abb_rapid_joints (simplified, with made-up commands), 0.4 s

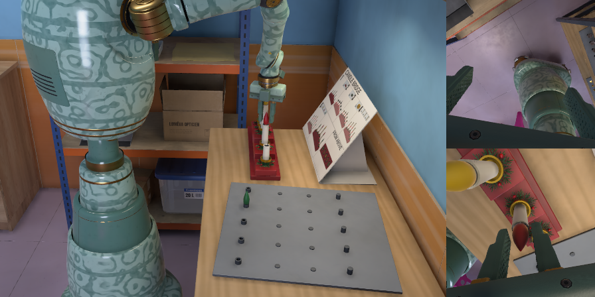R joints -67 143 21 99 115 -38 -151, 429 -333 176, 0 0 -100, 40 -92 1, 27. L joints 80 58 -89 117 110 -101 90, 398 262 271, 1 0 -100, 0 -100 0, 110. Torso joints 438. Base. Camera -768 -1257 849, 65 60 -47, 69 -72 1
T_ROB_R: MoveAbsJ [-66.6,142.7,20.6,98.9,114.9,-38.4,-150.5], v10, fine, tool0;
T_ROB_R: g_MoveTo 26.7;
T_ROB_L: MoveAbsJ [79.8,58.3,-89.0,116.6,109.9,-100.8,90.0], v10, fine, tool0;
T_ROB_L: g_MoveTo 110.0;
Set_torso [438.0];
Set_base [0.0,0.0,0.0];

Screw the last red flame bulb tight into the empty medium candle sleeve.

T_ROB_R: MoveAbsJ [-66.4,142.7,20.4,99.1,115.0,-38.4,-150.0], v10, fine, tool0;
T_ROB_R: g_MoveTo 12.0;
T_ROB_L: MoveAbsJ [79.8,58.3,-89.0,116.7,109.8,-100.8,90.1], v10, fine, tool0;
